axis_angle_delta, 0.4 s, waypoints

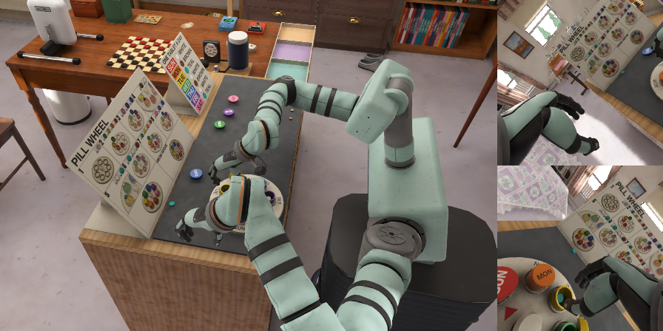R 541 23 75, 2 -2 -100, 99 16 2, 30, tips 13 18 105, 18 61 105, 4 61 105. L 510 300 209, 0 0 -100, -100 7 0, 45, tips 13 -11 105, 18 -69 106, 3 -68 105. Camera 325 713 881, 15 -68 -72, -98 -22 1

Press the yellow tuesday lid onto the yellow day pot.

right position: -0.3 -1.4 2.2; rotation: -0.75 -0.31 0.59 11.8; gripper: 3.0; thumb: 0.0 0.0 0.0; index: 0.0 0.0 0.0; middle: 0.0 0.0 0.0
left position: 0.0 0.0 0.0; rotation: 0.98 0.20 -0.10 0.1; gripper: 4.6; thumb: 0.0 0.1 0.0; index: 0.0 0.0 0.0; middle: 0.0 0.0 0.1
